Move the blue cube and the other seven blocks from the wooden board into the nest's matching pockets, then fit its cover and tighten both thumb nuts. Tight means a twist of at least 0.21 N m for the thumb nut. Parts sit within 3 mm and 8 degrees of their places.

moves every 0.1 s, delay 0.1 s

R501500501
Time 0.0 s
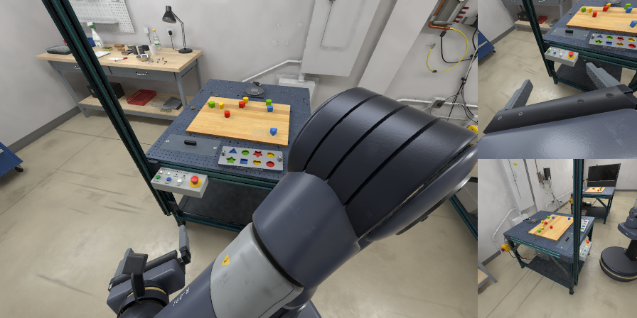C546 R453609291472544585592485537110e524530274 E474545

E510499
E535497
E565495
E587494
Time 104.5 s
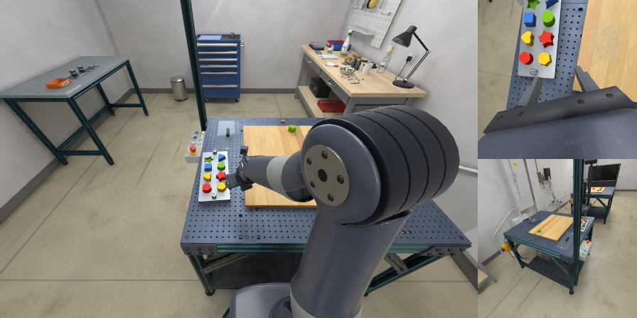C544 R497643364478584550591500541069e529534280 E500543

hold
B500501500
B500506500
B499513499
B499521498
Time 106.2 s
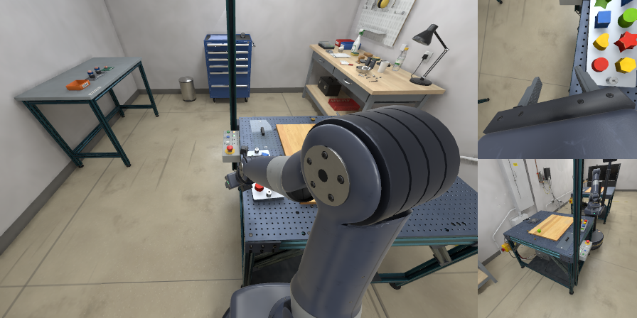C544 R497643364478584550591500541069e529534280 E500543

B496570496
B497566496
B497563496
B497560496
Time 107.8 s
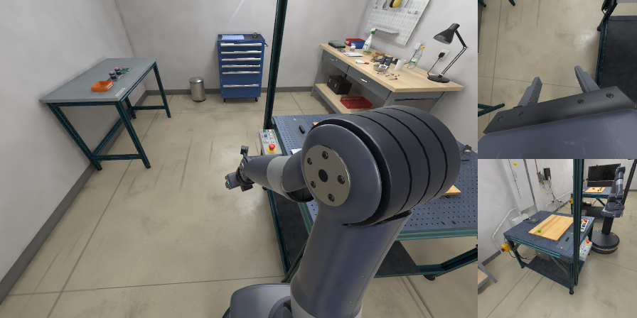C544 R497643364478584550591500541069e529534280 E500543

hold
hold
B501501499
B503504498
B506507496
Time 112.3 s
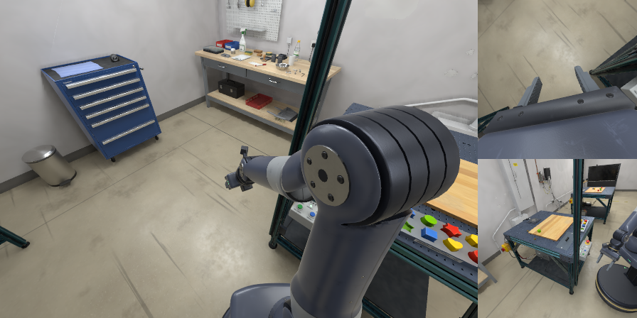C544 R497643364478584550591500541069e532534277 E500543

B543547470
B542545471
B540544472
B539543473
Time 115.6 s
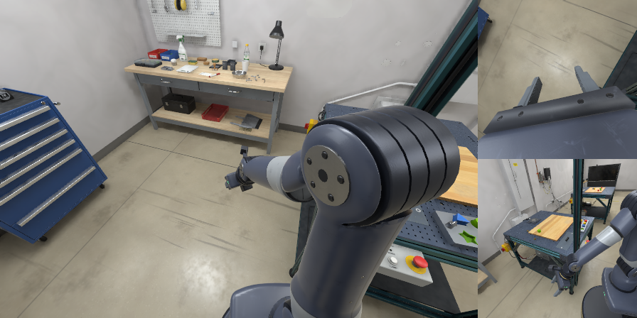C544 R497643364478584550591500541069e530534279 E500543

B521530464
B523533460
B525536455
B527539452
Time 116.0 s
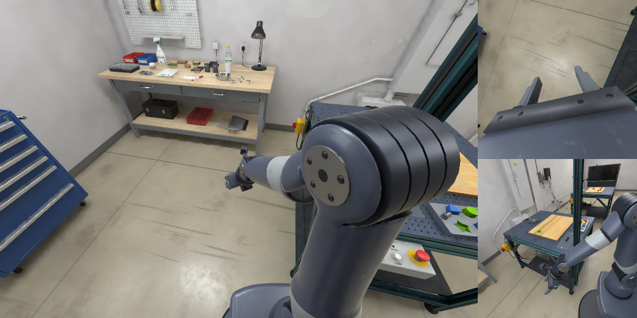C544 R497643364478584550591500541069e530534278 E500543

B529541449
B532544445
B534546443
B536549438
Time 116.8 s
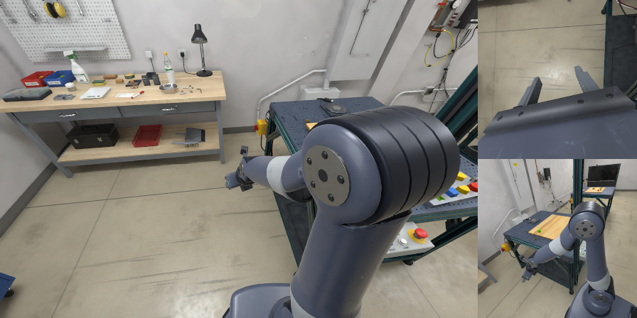C544 R497643364478584550591500541069e531534278 E500543

B542556429
B543558428
B543558427
B544558426
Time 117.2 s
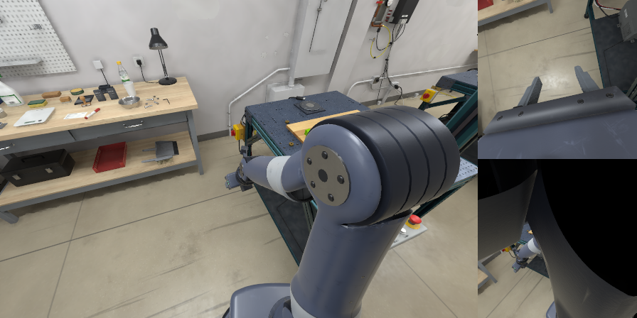C544 R497643364478584550591500541069e532534277 E500543

B545558426
B546560423
B544560424
B545561424
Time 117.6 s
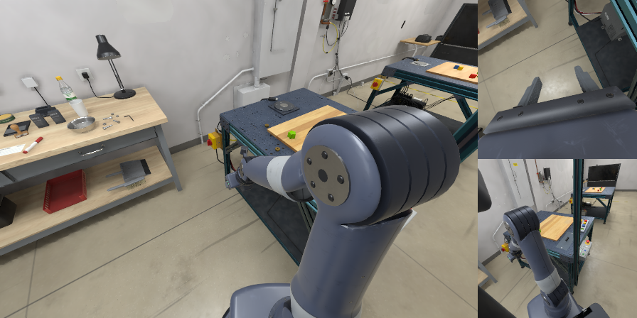C544 R497643364478584550591500541069e532534277 E500543

B544559426
B545559425
B543557427
B542556429
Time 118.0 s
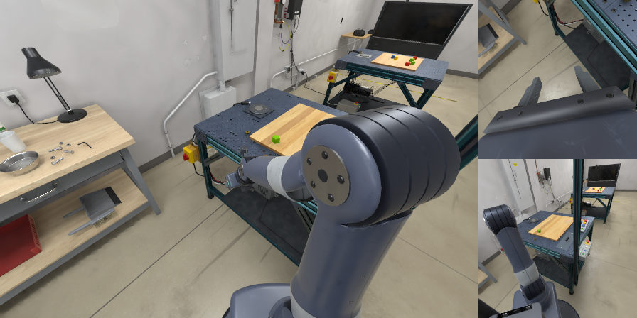C544 R497643364478584550591500541069e532534277 E500543

B541555430
B541554432
B538551436
B537551436
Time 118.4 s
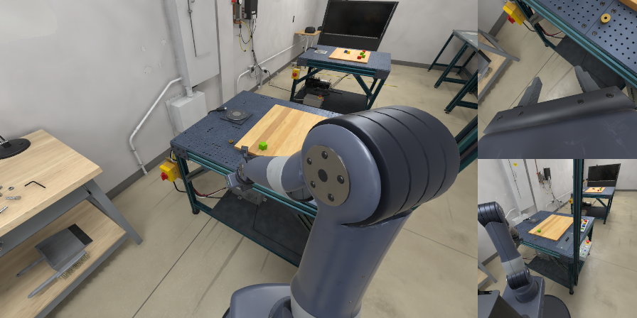C544 R497643364478584550591500541069e531534278 E500543

B535548440
B533546443
B532544445
B529541449
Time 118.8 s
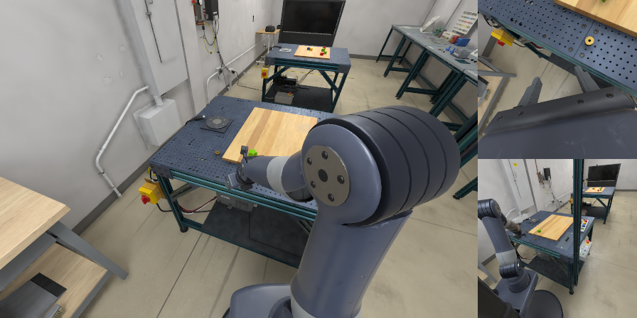C544 R497643364478584550591500541069e531534278 E500543

B527537453
B525535456
B523533460
B521530464
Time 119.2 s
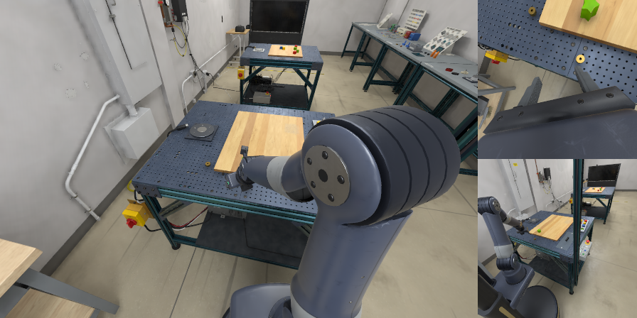C544 R497643364478584550591500541069e531534278 E500543

B519526467
B515522472
B512519477
B510516481
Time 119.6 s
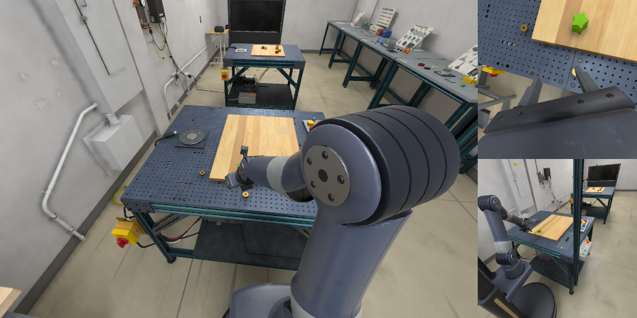C544 R497643364478584549591500541069e530534279 E500543

B508512486
B506508490
hold
hold
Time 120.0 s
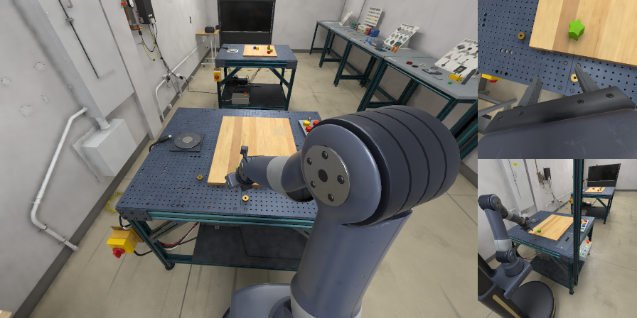C544 R497643364478584550591500541069e530534279 E500543

hold
hold
hold
B504500498
B517501494
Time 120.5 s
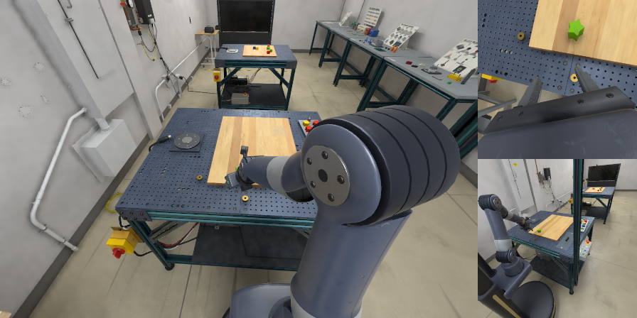C544 R497643364478584550591500541069e529534280 E500543

B532502489
B542502485
B543501485
B536501487
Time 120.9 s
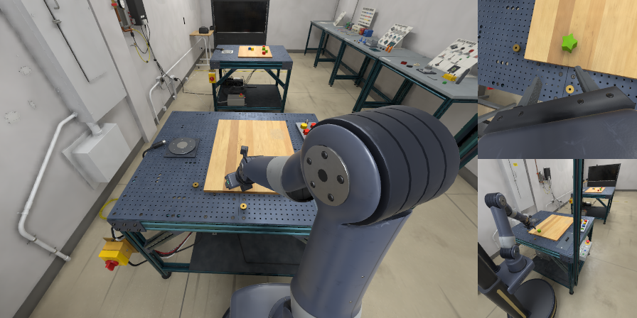C544 R497643364478584550591500541069e529534280 E500543

B521501492
hold
hold
hold
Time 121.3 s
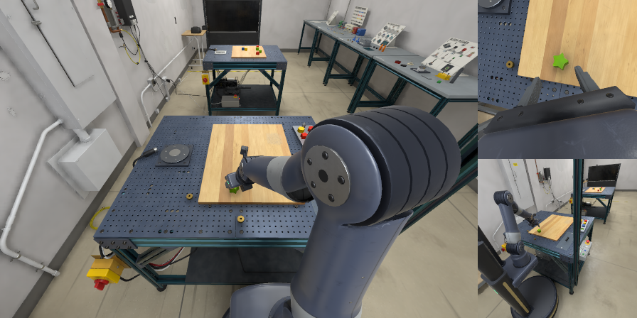C544 R497643364478584549591500541069e529534279 E500543

hold
hold
hold
hold
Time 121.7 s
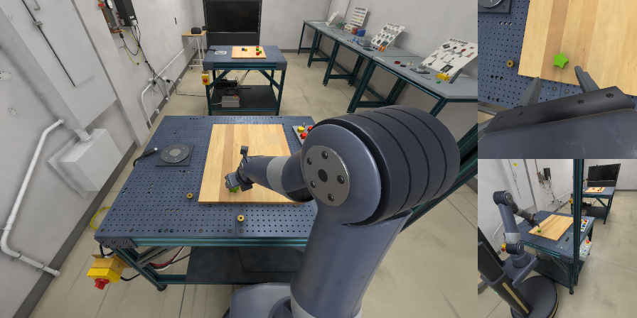C544 R497643364478584550591500541069e529534280 E500543

R500506502
R499514506
R498520509
R497521509
R497519508
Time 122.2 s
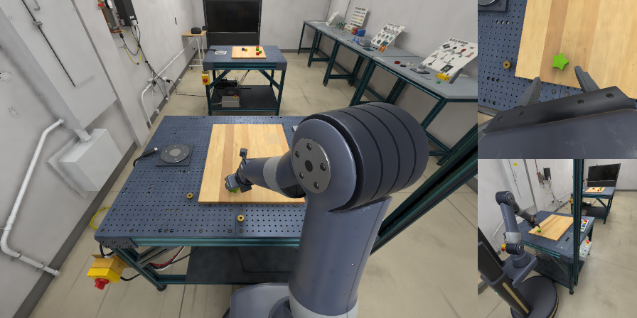C544 R496648367478584549591500541069e527536285 E500543

R498515506
R500508503
hold
hold
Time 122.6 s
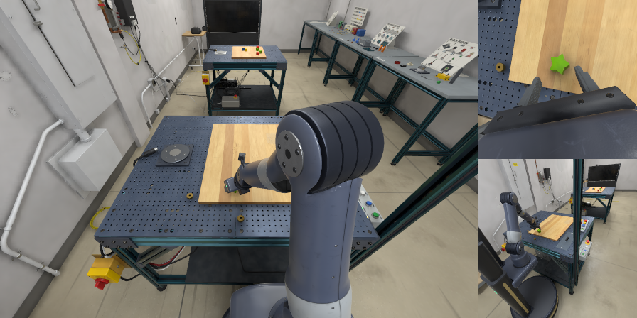C544 R495655369478584549591500541069e525539292 E500543

R500503504
R500508509
R499513511
R498515511501500501500
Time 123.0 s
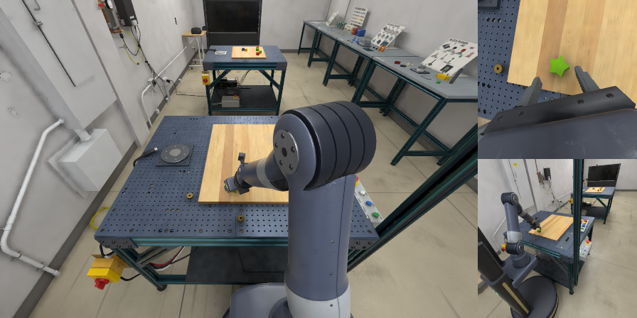C544 R495657371478584549591500541069e524540295 E500543

R498514509
R499510506
R500505502
hold
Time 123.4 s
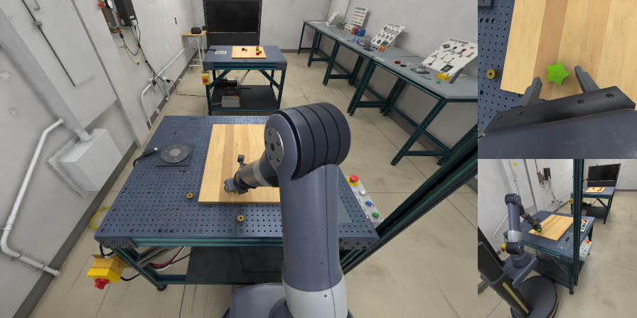C544 R494663375477584550591500541069e522544302 E500543

hold
R500499499500500500460
R500499500500500500460
R501499500500500500460
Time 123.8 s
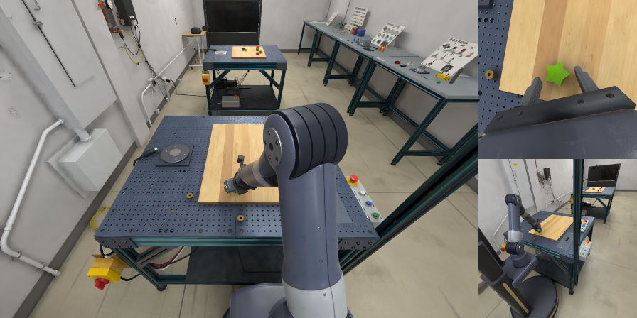C544 R494663375477584550591500541063e522544302 E500543

R501500499500500500460
R501500499500500500460
R500500499500500500490
R500500499500500500490
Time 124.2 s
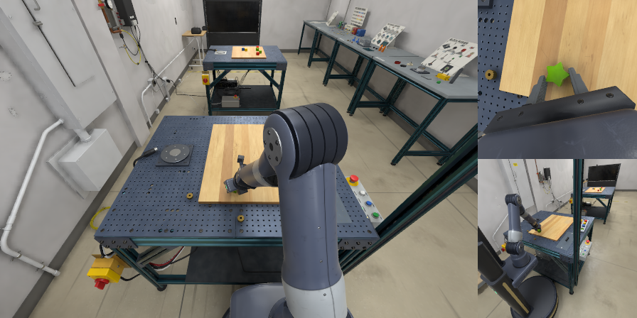C544 R494663376478584550591500541046e522544302 E500543

R501500499500500500490
hold
hold
hold
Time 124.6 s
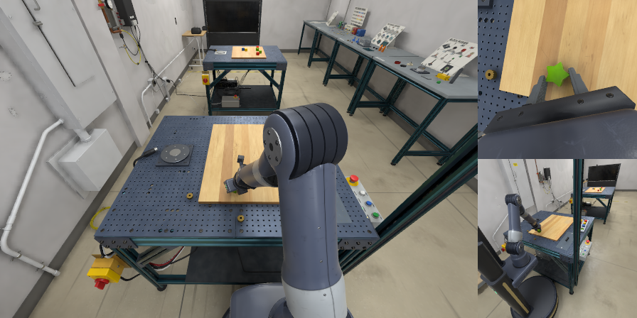C544 R494663376478584550591500541046e522544302 E500543

hold
R501493500
R501484500
R506473503
R515467507500502500500
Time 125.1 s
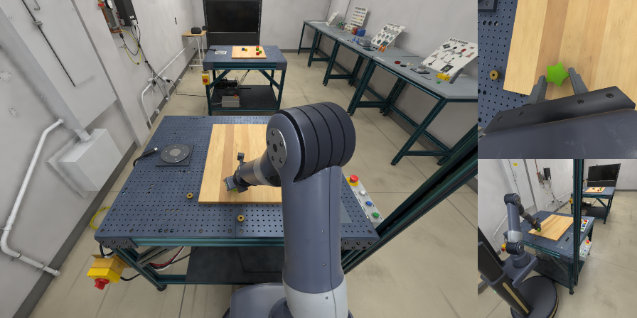C544 R495658376478584550591500541046e523542300 E500543

R529472515500503500500
R541481523500504500500
R546491526500505500500
R547497526500506500500
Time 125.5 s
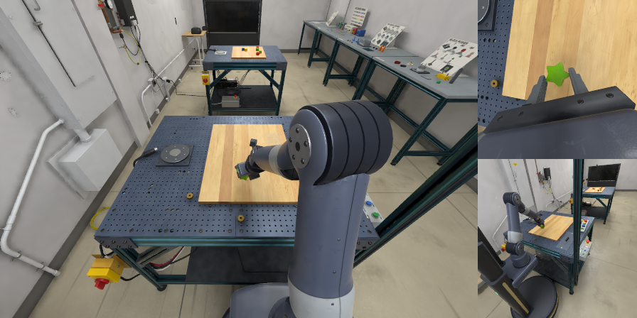C544 R508648383480584551593500536046e529539295 E500543

R549499527500507500500
R549500526501508500500
R549500526501508499500
R548500526500508499500
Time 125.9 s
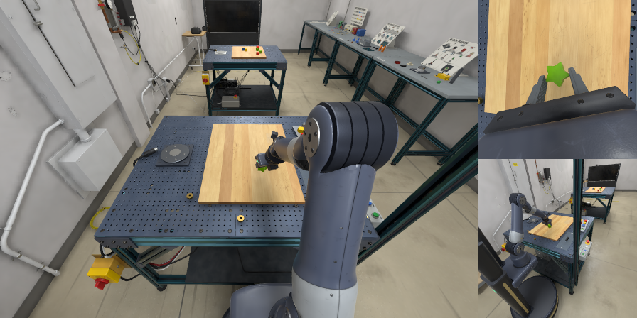C544 R529648395485584553597501526046e536542301 E500543

R548499526500508500500
R549499526501509500500
R547500525501509500500
R547500525500509499500
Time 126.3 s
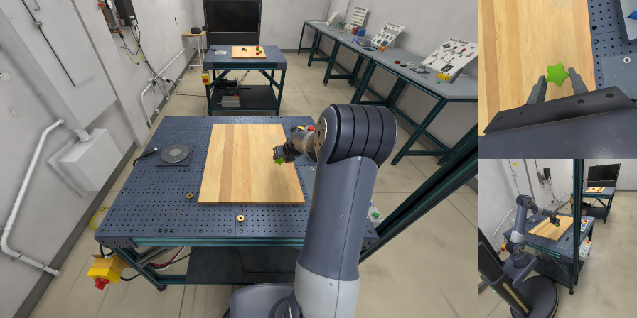C544 R550648407492584554599501514046e544547308 E500543

R548499525500508499500
R548499525500508500500
R548499525500509500500
R548499526501509500500
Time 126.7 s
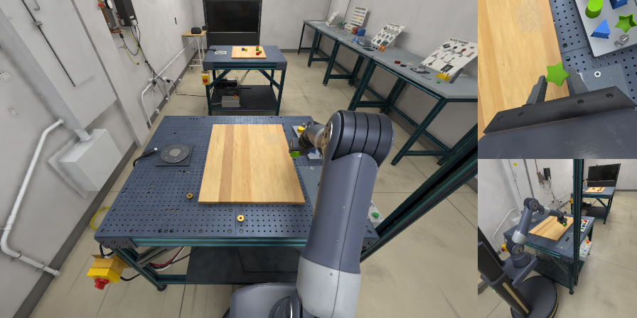C544 R571648418499584554600501501046e552554316 E500543

R547499525501508500500
R547499524500507499500
R547499525500507499500
R546500525501507500500
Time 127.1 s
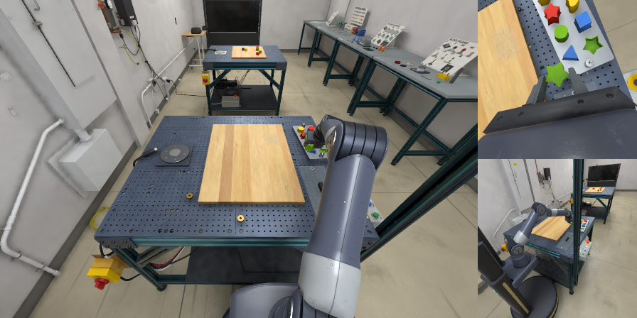C544 R592648429506584554599500489046e561565324 E500543

R546502524501506500500
R543506522501505500500
R534513518501505499500
R526519514501504499500
